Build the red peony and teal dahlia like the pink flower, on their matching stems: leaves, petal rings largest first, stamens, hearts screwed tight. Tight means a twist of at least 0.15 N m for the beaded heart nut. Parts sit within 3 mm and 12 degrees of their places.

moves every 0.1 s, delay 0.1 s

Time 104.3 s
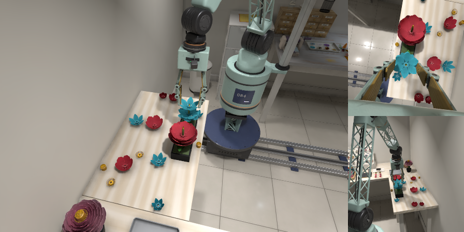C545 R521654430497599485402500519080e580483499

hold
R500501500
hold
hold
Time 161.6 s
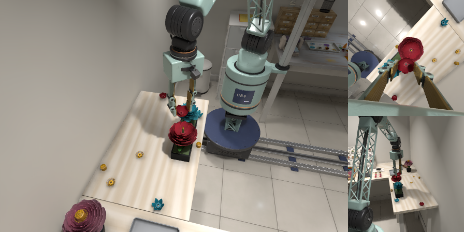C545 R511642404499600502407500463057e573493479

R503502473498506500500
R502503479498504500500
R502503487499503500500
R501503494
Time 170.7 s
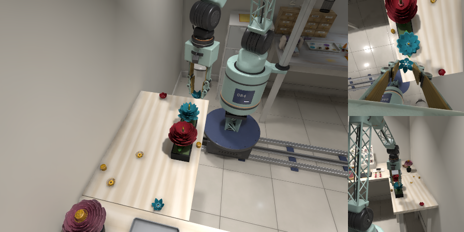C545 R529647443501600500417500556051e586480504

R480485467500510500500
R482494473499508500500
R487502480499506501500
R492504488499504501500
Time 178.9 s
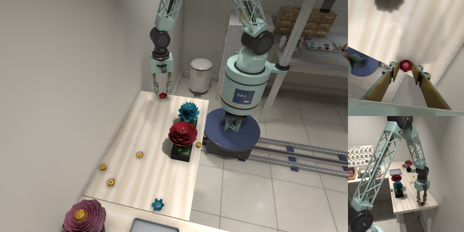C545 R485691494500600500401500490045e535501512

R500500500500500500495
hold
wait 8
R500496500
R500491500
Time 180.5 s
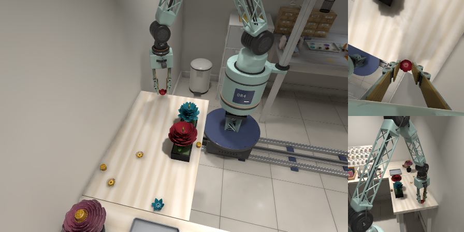C545 R485680492499600500401499490044e544495514

R505459479501502499500
R506460473500503499500
R508460469500503499500
R509459467500503499500
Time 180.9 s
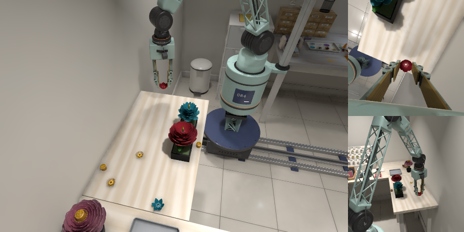C545 R488662482499600501400499494044e558487513

R510461464499503499500
R510466463499503499500
R510473463499503498500
R510481463499503498500
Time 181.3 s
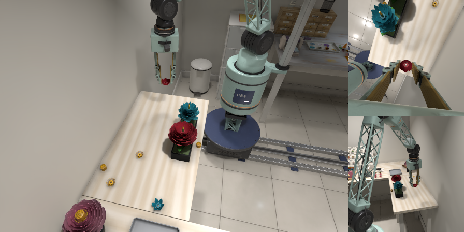C545 R493647466499600502400499499044e569484511

R509490463498503499500
R509496463498503499500
R510501464499503499500
R510502463499503499500
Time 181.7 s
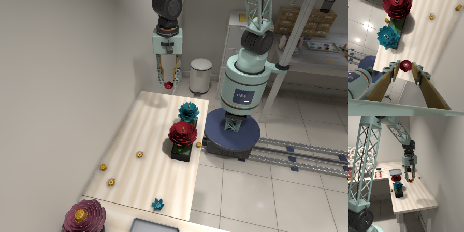C545 R497643450500600502400500504044e571485504

R509502463498503500500
R509500464498503500500
R509500464498503500500
R509501463499503500500
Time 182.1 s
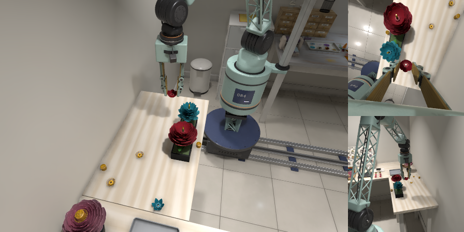C545 R502644435499600502400499509044e571487496

R509501463499503499500
R510501464498503499500
R510500465498503500500
R510500464498503500500
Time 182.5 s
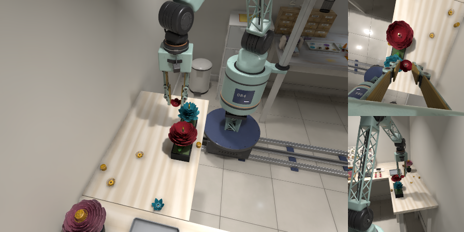C545 R506644419500600502401500513044e571490487

R509500463499503500500
R509500463499503500500
R509501466499503499500
R509502470498503500500
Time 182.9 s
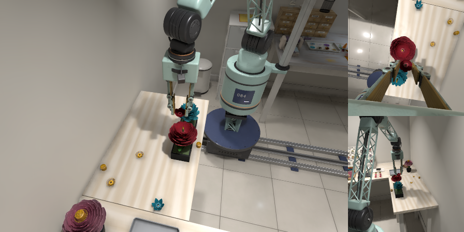C545 R510644403500600502402499518044e572494478

R507502476498503500500
R505502481
R502502488
R501503494
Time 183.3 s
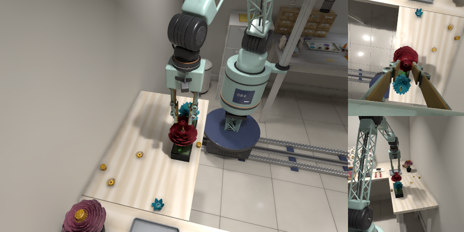C545 R513645394500600501402500521044e572497473

R500503498
R500503499
hold
R500502500
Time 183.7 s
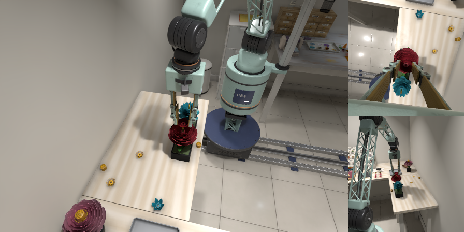C545 R513646394500600501402500521044e572497473

hold
hold
hold
R500500499
R500501499500499500500
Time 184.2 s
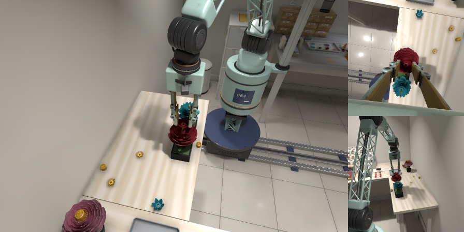C545 R513646394500600500402500521044e572497472

R500502499
R499503499500499500500
R499505500
R499507501
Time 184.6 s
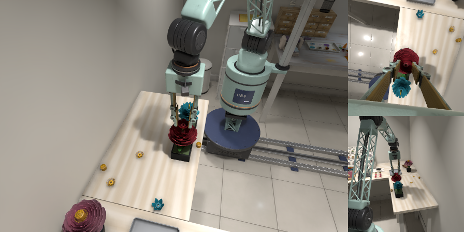C545 R512648393500600501402500519044e571498472

R500508500
R500507500
R500507500
R501505500
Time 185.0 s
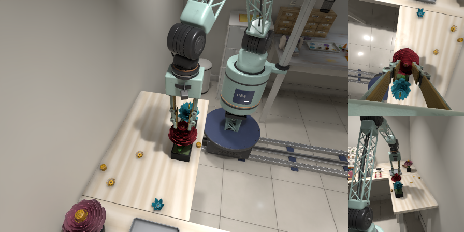C545 R512651394500600501402500519044e570499470

R501504500
R500502500
hold
hold
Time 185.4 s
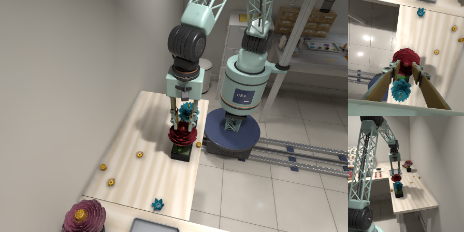C545 R513652393500600501402500519044e570499470

R500500500500500500515
R500500500500500500510
hold
hold
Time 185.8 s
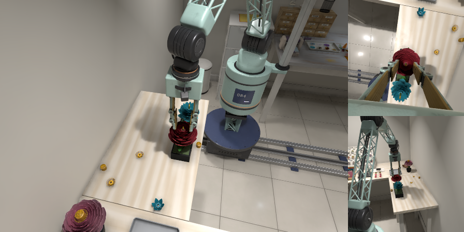C545 R512652393500600501402500519054e570499470

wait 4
R499496499
R498491497500501500500
R496489491500502500500
R494492483500503500500
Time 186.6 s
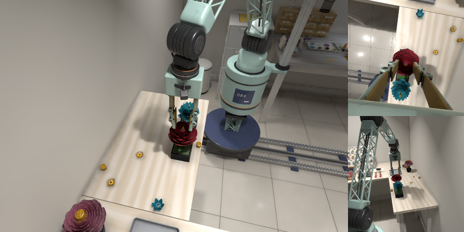C545 R512649392500600500402500521054e570499470

R490497472500505500500
R487500463500507500500
R483501458500508500500
R482501457500508500500
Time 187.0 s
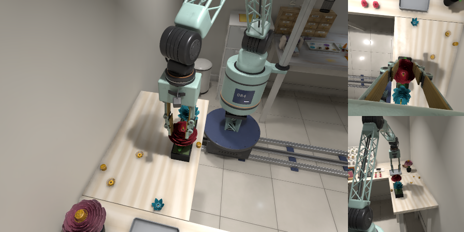C545 R506648377501600501405500530054e566507460

R482501457499508501500
R483503457498507501500
R483508457498507501500
R483517455498508501505
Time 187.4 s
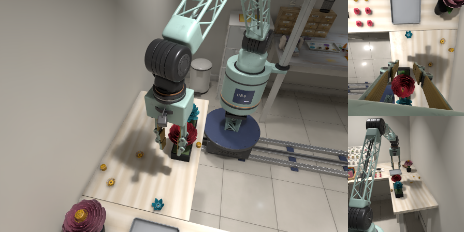C545 R499649358501600502409500541054e560520447

R483527455498508501500
R483532456498508501500
R484537458498508501497
R486538462498507501500
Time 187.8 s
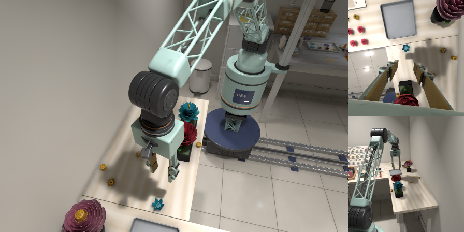C545 R492661339502600502415500552059e552542432

R488538471498505502500
R491539480498503502500
R495538490497502501500
R497537497
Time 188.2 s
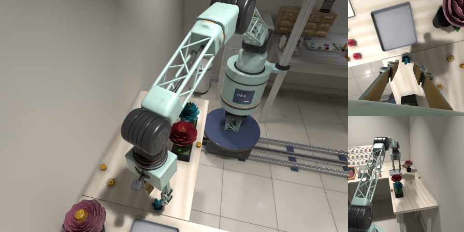C545 R489678330501600502418500557056e548558423

R499531501
R500526501
R500518501
R500511501
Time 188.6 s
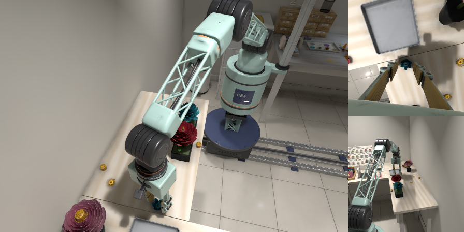C545 R489689330501600501418500557056e547561422

R500505500
hold
hold
hold
R500500500500500500496
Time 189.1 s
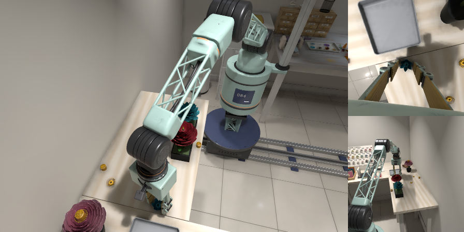C545 R489691330501600500418500557056e547561422

hold
hold
hold
R500500500500500500488
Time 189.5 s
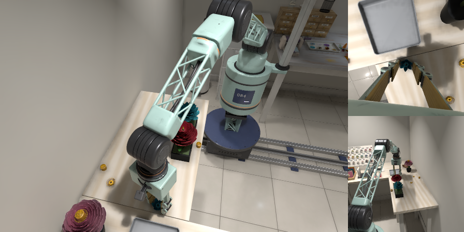C545 R489691330501600500418500557052e547561422

hold
hold
hold
R500500500500500500494
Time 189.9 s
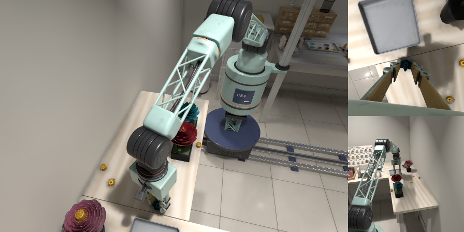C545 R489691330501600500418500557041e547561422

hold
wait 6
R500496500
R500491500
R500483500
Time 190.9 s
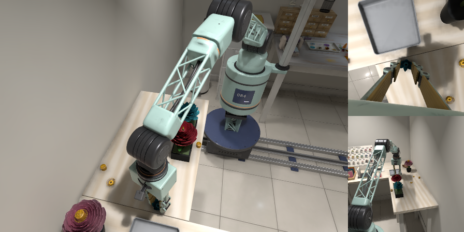C545 R489690330501600500418500557041e547560422

R501476502
R502467507
R504461512501499500500
R506458520501497500500
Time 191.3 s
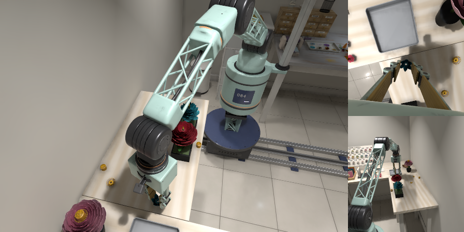C545 R489678332500600500418500557041e549551426

R508456527501497500500
R510456532501497499500
R511457535502496499500
R511460536502496499500
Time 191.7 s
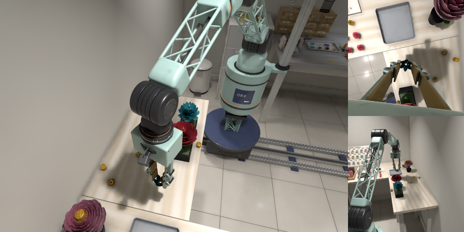C545 R493659344499600499415500553041e555531439

R511464536502496498500
R511472536502496498500
R511480535502496498500
R512489534502496499500
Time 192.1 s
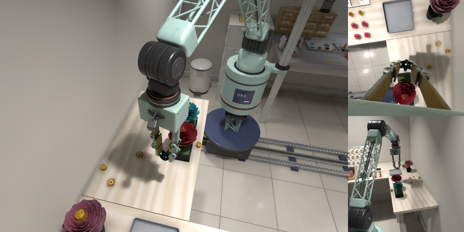C545 R498645360499600498412500547041e561515453

R513497534503496499500
R513500534502496499500
R512500534502496499500
R512500535501496499500
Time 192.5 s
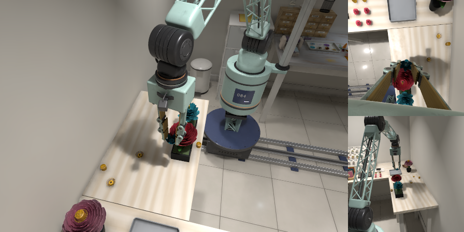C545 R503643375500600499409500541041e566506463

R512500535502496499500
R512500536502496499500
R512500536502496500500
R512500536501496500500
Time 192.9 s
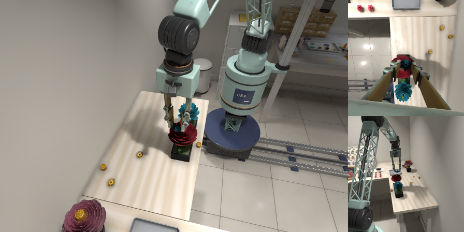C545 R508644391500600500407500536041e570498473

R513499535501496499500
R512500534502496499500
R513500535502496499500
R513500535502496499500
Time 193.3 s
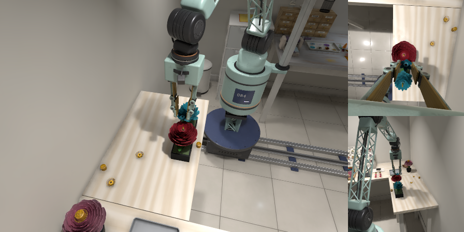C545 R513644406500600499405500530041e575491483

R513500536501496499500
R511500534501497499500
R510499531502497499500
R508500526502497500500
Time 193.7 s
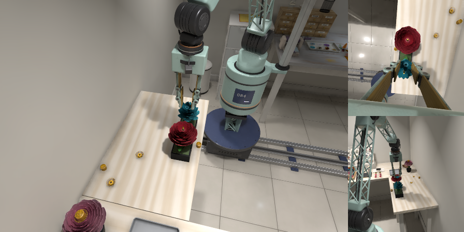C545 R518644421500600499403500524041e580485493

R505501521502498500500
R503502513
R502504506501499499500
R501504502
